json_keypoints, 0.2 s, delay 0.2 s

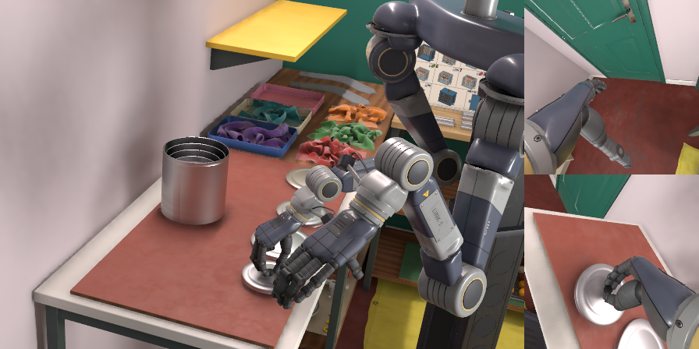R 349 -138 42, 0 0 -100, 100 1 0, 11, tips 15 33 124, 24 59 125, 6 59 126, -10 41 57, -21 41 51. L 455 301 301, 0 0 -100, -98 -19 0, 96, tips 15 29 113, 21 -123 113, 4 -123 114, -13 -124 111, -29 -119 91. Base. Camera 896 1106 910, -34 -84 -42, -94 33 9
{"right": {"points": [349.4, -137.8, 161.9, 333.7, -138.2, 41.9, 365.1, -137.9, 41.9], "thumb": [15.3, 32.8, 124.5], "index": [23.8, 59.5, 125.5], "middle": [6.2, 58.9, 125.6], "ring": [-9.5, 41.4, 56.7], "little": [-21.5, 41.3, 51.3]}, "left": {"points": [455.5, 301.7, 421.5, 398.4, 290.3, 301.6, 512.4, 311.9, 301.4], "thumb": [14.9, 29.3, 113.0], "index": [21.1, -122.7, 113.1], "middle": [3.7, -123.2, 114.0], "ring": [-12.5, -123.6, 110.6], "little": [-28.8, -118.5, 90.9]}, "base": [0.0, 0.0, 0.000]}

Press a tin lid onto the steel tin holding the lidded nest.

{"right": {"points": [350.0, -137.6, 169.5, 340.2, -137.9, 49.4, 360.2, -137.8, 49.5], "thumb": [16.1, 43.4, 121.2], "index": [22.8, 54.5, 123.9], "middle": [6.4, 52.8, 122.7], "ring": [-10.5, 42.4, 55.7], "little": [-21.2, 41.4, 50.8]}, "left": {"points": [455.6, 301.6, 421.4, 398.6, 290.2, 301.5, 512.5, 311.8, 301.3], "thumb": [14.4, 29.5, 112.8], "index": [21.1, -122.5, 113.2], "middle": [3.7, -123.2, 113.9], "ring": [-12.5, -123.4, 110.7], "little": [-29.2, -119.8, 89.5]}, "base": [-0.1, 0.0, 0.000]}
